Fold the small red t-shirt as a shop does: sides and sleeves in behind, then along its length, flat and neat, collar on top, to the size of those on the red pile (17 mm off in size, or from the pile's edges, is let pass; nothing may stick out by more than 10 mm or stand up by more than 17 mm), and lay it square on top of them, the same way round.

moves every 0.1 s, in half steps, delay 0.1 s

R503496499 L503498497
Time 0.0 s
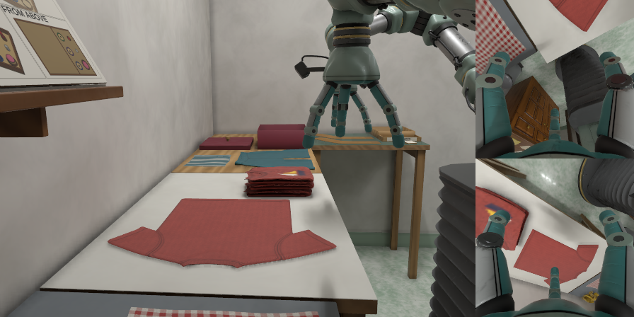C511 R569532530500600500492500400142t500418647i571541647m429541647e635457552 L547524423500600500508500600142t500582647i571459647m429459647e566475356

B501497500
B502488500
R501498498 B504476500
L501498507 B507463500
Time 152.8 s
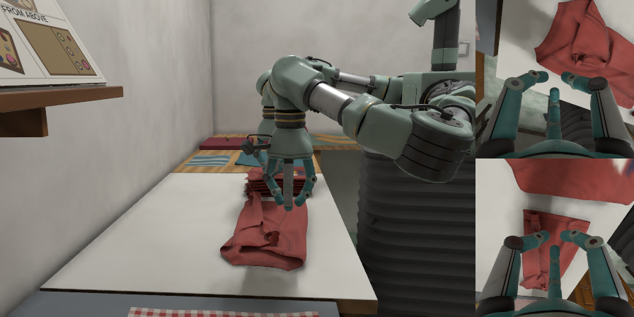C511 R524564538500600500591500458021t500482647i516509647m484509647e559495599 L524559447500600500423500564024t500520646i517490647m483490646e574524402

R484500506500490500500 L497498516500484500500
R480502506500488500500t500499500 L496500518500480500500
R477504507500486500500 L497504523500478500500e484498511
R474508508500484500500 L496508524500476500500e484496511
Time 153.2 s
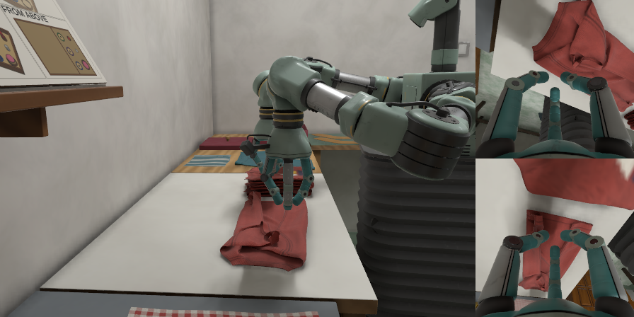C511 R522564539500600500593500463023t500481647i517509647m483510647e559495598 L524559448500600500418500558023t500519646i517490647m483490646e573523403

R474510508500484500500 L497512527500472500500e484494511
R473514507500482500500 L496516529500470500500e480502515
R473518507500480500500 L496520529500468500500e484510512
R475520506500480500500 L495526526500468500500
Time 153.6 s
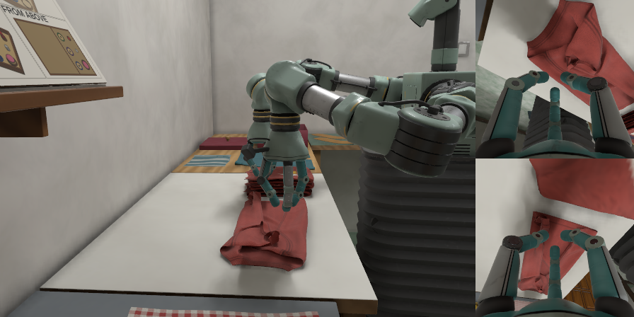C511 R517567540501600500596499472023t500480647i517509647m483510647e558497596 L523562453500600500410500543023t500519646i517490647m483490646e570523405

R477524507500478500500 L495530526500466500500
R480526506501480503500 L496534524500466500500
R482528505501480503500 L496534524499466502500
R485528504501484503500 L497536523500468500500
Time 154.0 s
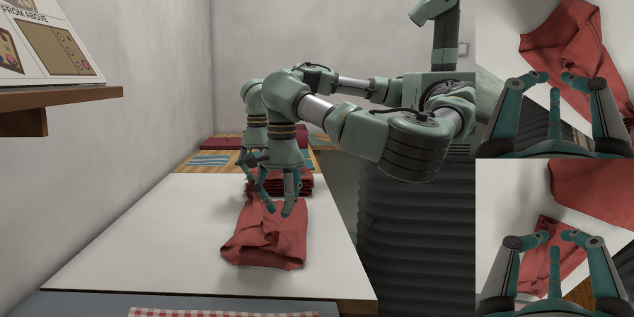C511 R513570540500600500598500482023t500480647i517509647m483510647e558499594 L522566456500600500404500529023t500519646i517490647m483490646e568525406

R490530502500488500500 L497536521500472500500
R493532501 L499538517500476500500
R495534502 L498542514
R497534503 L501546513
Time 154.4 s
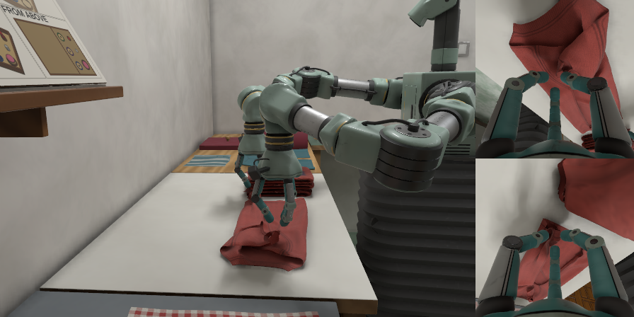C511 R511576540500600500599500488023t500480647i517509647m483510647e557504593 L521573459500600500401500513023t500519646i517490647m483490646e566530409

R498532504 L500546511
R499528502 L500542509
L501528507
R502508501
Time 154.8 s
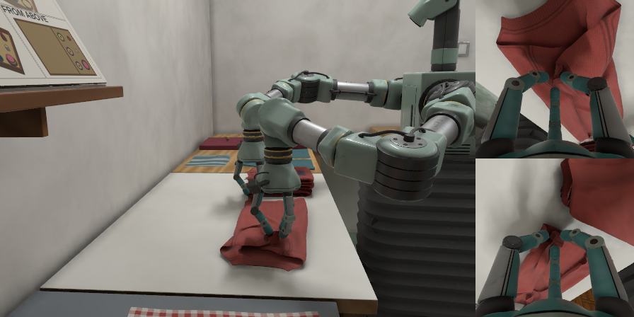C511 R510580541500600500599500488023t500480647i517509647m483510647e557506592 L520580460500600500401500512023t500519646i517490647m483490646e567533409

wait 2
L504498502
hold
Rt500505500i496498500m503498500 Lt500496500i496503500m503501500
Rm504497500 Li495503500m504502500
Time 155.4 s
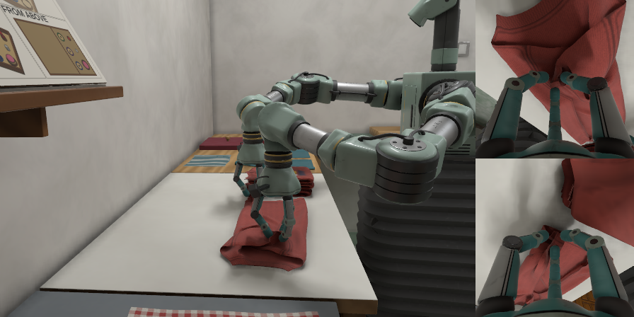C511 R510581541500600500599500488022t500481647i516509647m484510647e556507592 L520581461500600500401500512022t500519646i516490647m483491646e567535409

R504498502t500506500i496498500 Lt500495500i495503500m504502500
Rt500506500i495497500m504497500 Lt500495500i495503499m504502500
Rt500505500m505498500 Lt500495500i495503499m504502500
Rt500506500i495497500m505498500 Lt500495500i495503500m504502500
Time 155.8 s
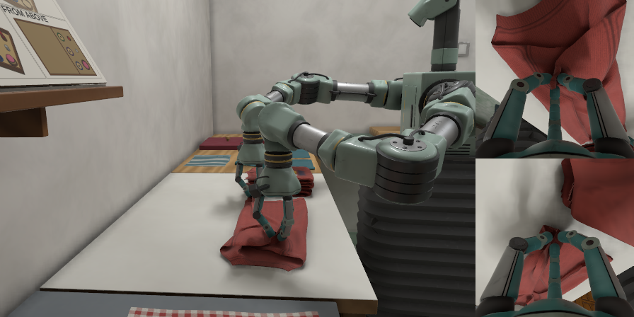C511 R510581541500600500599500488010t500488647i512507647m488507647e556507592 L520581461500600500401500512011t500513647i511494647m487493647e567535409

R502498501t500506500i495497500m505498500 Lt500495500m504503500
Rt500506500i495497500m505497500 Lt500495500i496503500m505503500
Rt500506500i495497500m505497500 Lt500494500i494503500m505503500
Rt500507499i494497499m506496499 Lt500493499i494504499m506503499
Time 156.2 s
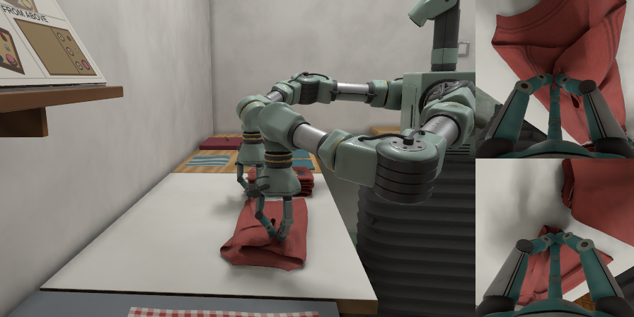C511 R510581541500600500599500488000t500493648i508504648m492505648e556507592 L521581461500600500401500512005t500510648i508495648m490494648e567535409

Ri493496499m506496499 Lt500498498i492505498m507504498
Rt500508496i492495495m507495496 Lt500498498i496503497m508505498
Rt500517490i480488486m519488487 Lt500487494i485510491m514508492
Rt500525484i471482476m529483477 Lt500477488i475515481m523513482
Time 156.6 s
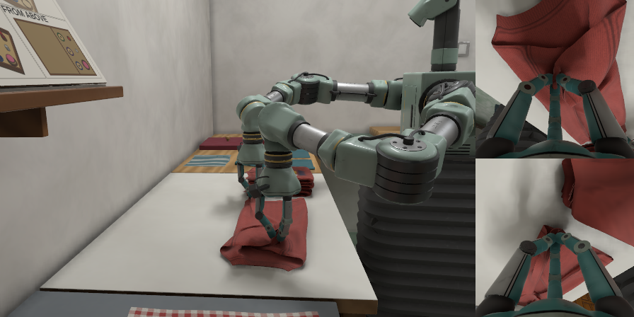C511 R510581541500600500599500488000t500495649i506505649m494504649e556507592 L521581461500600500401500512003t500511648i508496649m491496649e567535409

Rt500527482i468481473m531481473 Lt500471482i467519472m530517473
Ri469481473 Lm530518474
Lt500473483
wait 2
R503496503 L498490499
R503492503 L496482498
R501490503 L493472497
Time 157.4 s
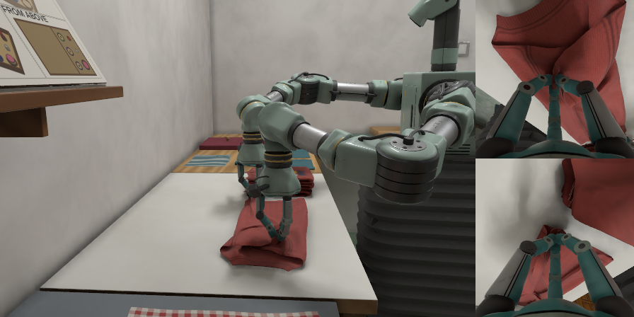C511 R510581541500600500599500488000t500496648i505505648m495505648e556507592 L520581461500600500401500512002t500508648i507495649m492494648e567535409

R501488503 L491466496
R501486503 L487462494
R501486503 L483458494
R499484502 L480456496
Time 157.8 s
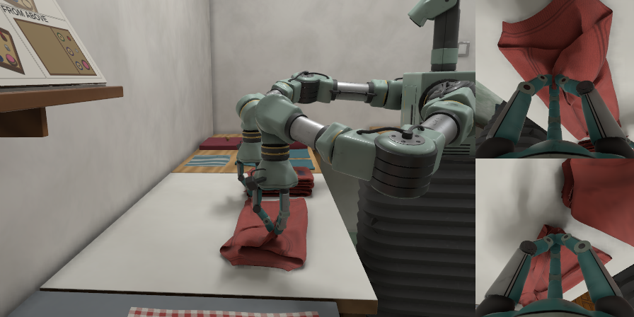C511 R510580541500600500599500488000t500496648i505505648m495505648e557507592 L518576460500600500401500512002t500508648i507495649m492494648e566532410

R497484503 L477454497
R497484503 L476452496
R497484503 L471452496e478468514
R497482503 L468450494e478462514
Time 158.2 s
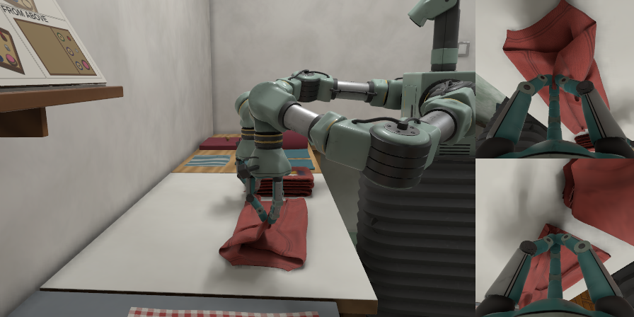C511 R509578541500600500599500488000t500496648i505505648m495505648e557505592 L515570459500600500401500512002t500508648i507495649m492494648e563529411

R495482502 L465450495i468520473e478452514
R492482503 L460450495e473456521
R492484503 L457450498
R489486504t500499498i499498498m502498498 L454454499
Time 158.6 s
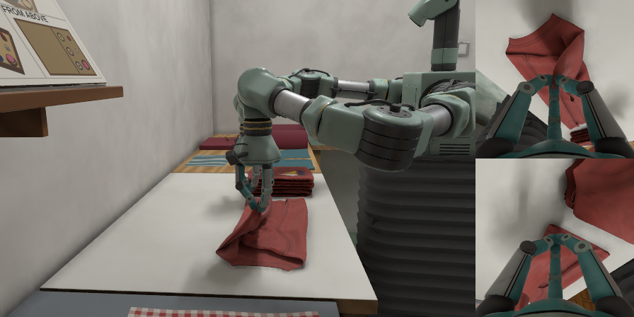C511 R508576541500600500599500488000t500496648i505505648m495505648e557504591 L509563458500600500401500512002t500508648i507495649m492494648e560522413

R489486504m501498498 L454456499e470462528
R489488504i499499498m501499498e500500485 L453460501499498502500e472464529
R489490504t500505497i493496496m507496496 L455462502500498504500
R491492505 L455468504500500509500
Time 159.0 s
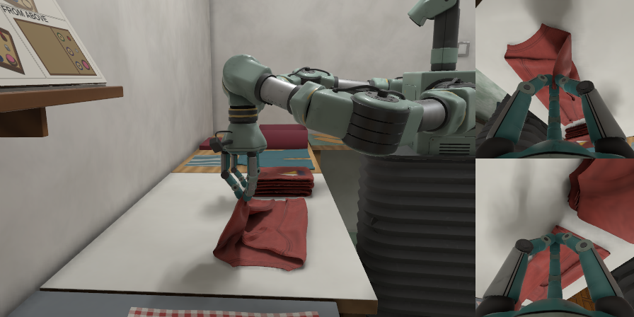C511 R506574542500600500599500488000t500493647i507505648m493504648e557503590 L501557458500600500401500512002t500508648i507495649m492494648e556517417

R489492504 L456470505501500512500
R490492502 L458474505502500514500
R490494502 L460476506502500514500
R492496503 L464480506502500514500
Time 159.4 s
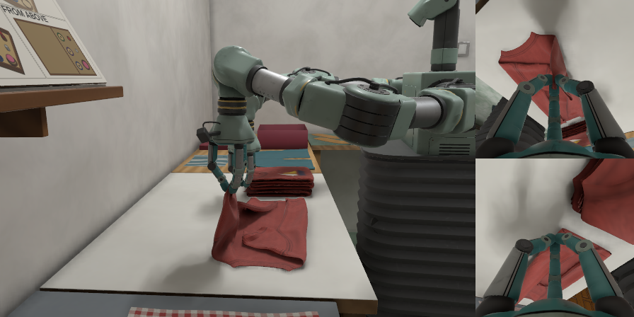C511 R504573542500600500599500488000t500493647i507504648m494504648e557503588 L494553458495600501401495512002t500508648i507495649m492494648e554514420

R492496503 L466482507501500513500
R494496504 L471486507501500512500
R494496504m506497497 L473488506500500509500
L483490503501500507500
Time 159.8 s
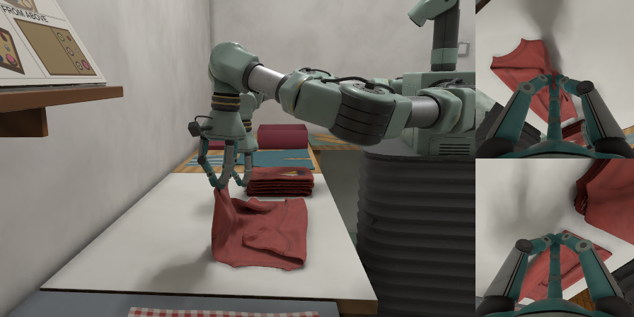C511 R502573542500600500599500488000t500493647i507504648m494504648e557504586 L488551459488599502401488511002t500508648i507495649m492494648e552513422

hold
Rt500504498
hold
hold
hold
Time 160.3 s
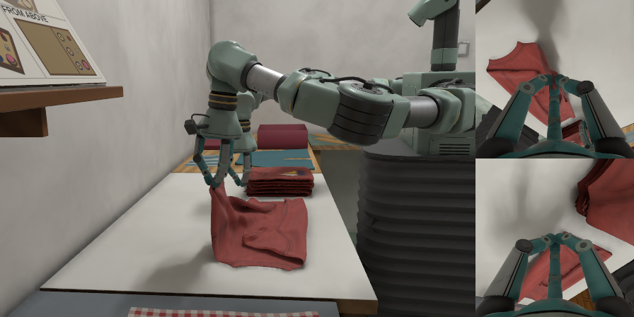C511 R501573542500600500599500488000t500493647i506504648m494504648e557504586 L486550459486599502402486511002t500508648i507495649m492494648e552513422

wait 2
R506498501t500503498i494497497m505498497 L507498503500504500500
R509496500t500500498i498499498m502500498 L509498504499506502500
R511496500500502500500t500496499i502502499m498502499 L514498504498510504500
R511494500t500495499i503503499m497503499 L517498506498512504500
R512494499500504500500t500496500 L520498504498514504500
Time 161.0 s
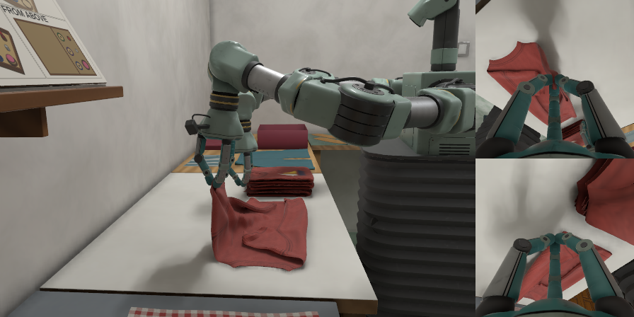C511 R502573542500600501599500488002t500491646i508505647m493505647e557504586 L487550459485599502402485515001t500508648i507495649m492494648e553514421

R513492499t500499500i502501500m498501500 L522500505498516504500
R513492499499504502500i501500500 L524502504498516505500
R516492498i500499500m500499500 L529504504498518505500
R516492498499504502500 L531506503498520505500
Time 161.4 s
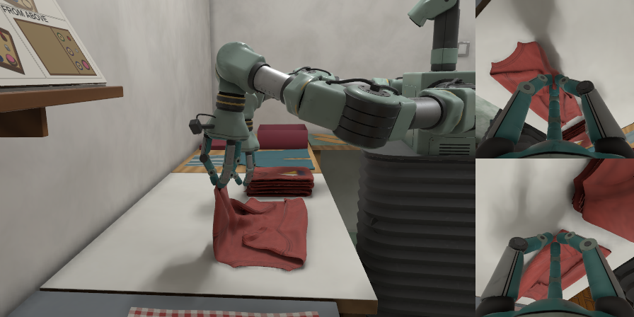C511 R503572542500600501599500486007t500488646i510507647m491507647e557503587 L490551460484599503404484522001t500508648i507495649m492494648e554514419

R519492497t500501501 L534508502498522505500
R519492497500504500500 L537510501498522505500
R519492497500504500500i499499500m501499500 L539512502498522505500
R519492497 L544516500498520505500
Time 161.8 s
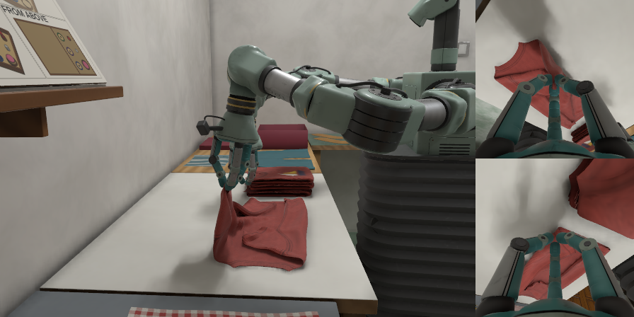C511 R506572541500600500599500484006t500489647i509506647m491506646e557502589 L495553460481598503408481533001t500508648i507495649m492495648e558516415

R519490497498504499500 L547522499497518507500
R521490498498506499500 L551532499498518505500
R521490498 L553536499498518505500
R521492498500506500500 L554542498496518505500
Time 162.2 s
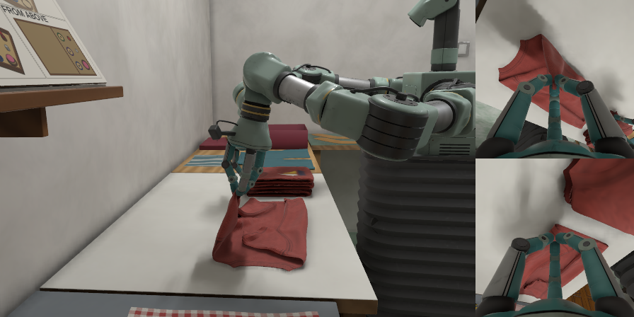C511 R508570540500600500598500482004t500490647i508505647m492505646e557500591 L502557460478597504412478543001t500508648i507495649m492495648e564519410

R519492497 L554544498496516505500
R519492497500504500500 L549546498498512505500
R519490497500504500500 L547546497
R519492497500504500500 L543544497501498503500
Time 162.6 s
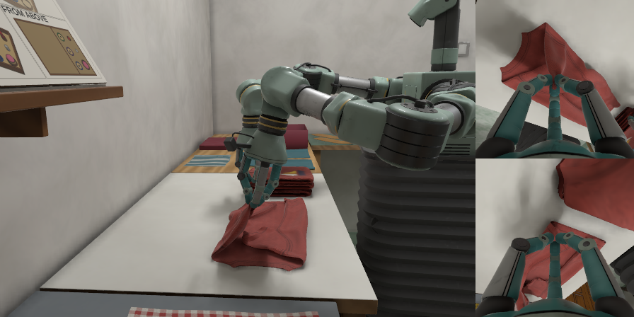C511 R510570540500600500598500480004t500490647i508505647m492505646e558500592 L508563460476597504416477550001t500508648i507495649m492495648e568521406

R516492498500504500500 L540542498502492501500
R516492498500504500500 L536540498504488500500
R516492498500504500500 L534540498504488500500
R516492498500504500500 L529538498504488500500
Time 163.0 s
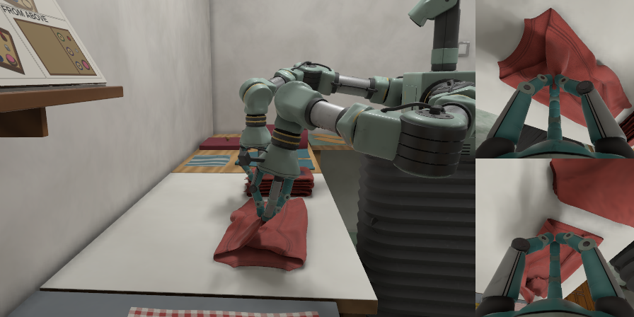C511 R513569539500600500597500477004t500490647i508505647m492505646e558498593 L515571459475597504415476547001t500508648i507495649m492495648e574524402

R516492498500504500500 L528536497503488499500
R513494499 L525534498503488499500
R512494499 L523530497503490499500
R511496500500502500500 L519528497503492499500
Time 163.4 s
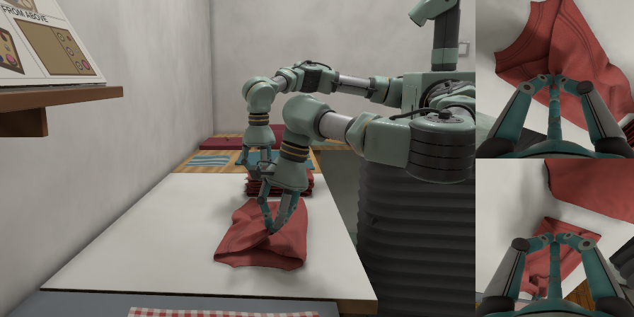C511 R515568539500600500597500475004t500490647i508505647m492505646e558498594 L519577458475597504412475541001t500508648i507495649m492495648e577525400

R509494500 L516522498502492501500
L511514500
R506496501 L508506501
hold
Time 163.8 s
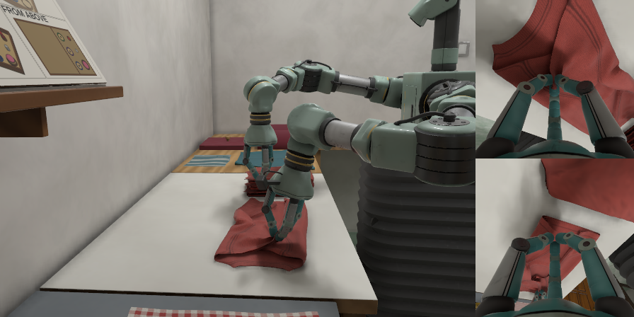C511 R516568539500600500597500475004t500490647i508505647m492505646e558497594 L521580458475597504411475537001t500508648i507495649m492495648e578526400

hold
hold
L502498501
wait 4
R504500495499504502500
R507502490499506502500
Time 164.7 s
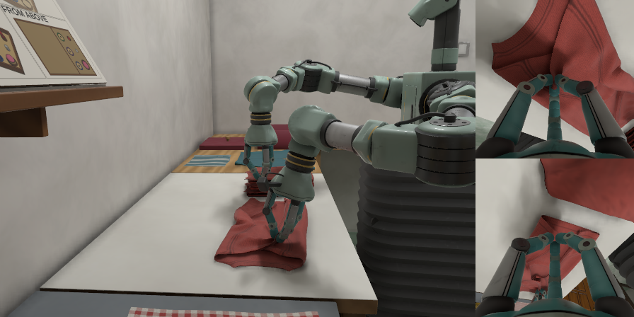C511 R516568539500600500597500475004t500490647i508505647m492505646e558497594 L521581458474597504411475537001t500508648i507495649m492495648e579526400

R510506483500510500500
R510510478500512500500
R511516474498516499500
R512520473498518499500
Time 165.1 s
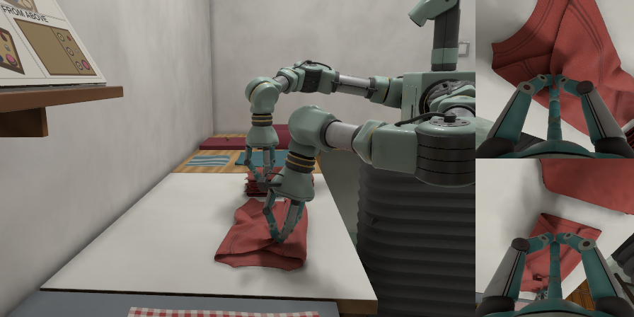C511 R517569536500600500595500470004t500490647i508505647m492505646e558499592 L521581458474597504411475537001t500508648i507494649m492494648e579526400

R512524473498518499500
R511526474500520500500
R511530476500520500500
R511532481500520500500
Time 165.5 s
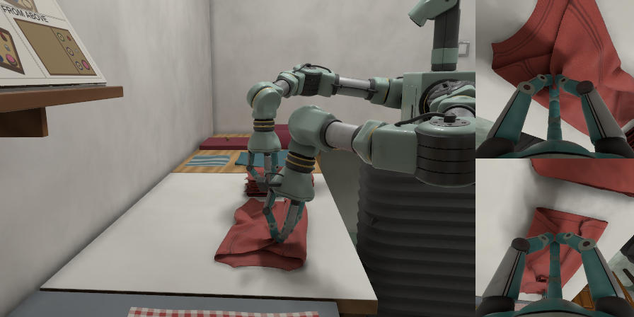C511 R518573532500600500592500461004t500490647i508505647m492505646e557502589 L521581458474597504411475537001t500508648i507494649m492494648e578526400

R509534484500516500500
R508534488499512502500
R507536490499508502500
R505534494
